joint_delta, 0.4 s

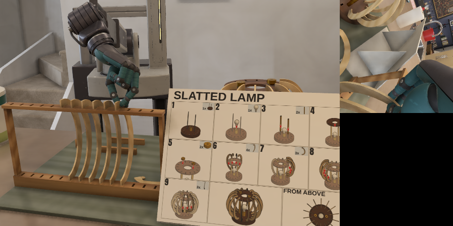R joints -1 102 206 31 -69 -86, 826 96 1164, 44 -12 -89, 26 96 0, 0, tips 15 41 121, 23 56 122, 6 56 122, -8 28 64, -17 31 57. Torso joints 709. Base. Camera 1697 202 1412, -95 1 -30, 2 100 -3

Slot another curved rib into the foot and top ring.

R500502501500499501500t501509496i499494498m499496499r500500499l500500501 B500500500
